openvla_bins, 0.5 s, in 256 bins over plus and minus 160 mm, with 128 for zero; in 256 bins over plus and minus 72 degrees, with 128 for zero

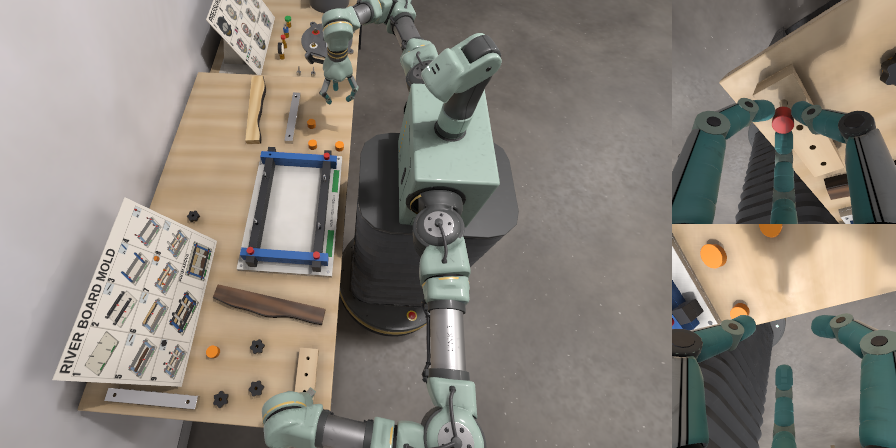R 6 -430 1135, 1 44 90, 76 -59 28, 56, tips 0 -36 146, 31 18 147, -31 18 146. L -85 448 814, 1 43 90, -100 -6 4, 20, tips 0 16 147, 16 -9 147, -16 -9 147. Base. Camera 1002, -1 -43 -90

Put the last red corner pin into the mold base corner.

128 128 128 128 128 128 100 128 128 128 128 128 128 128 128 128 128 128 128 128 128 128 25 128 107 114 103 143 106 154 143 106 128 128 128
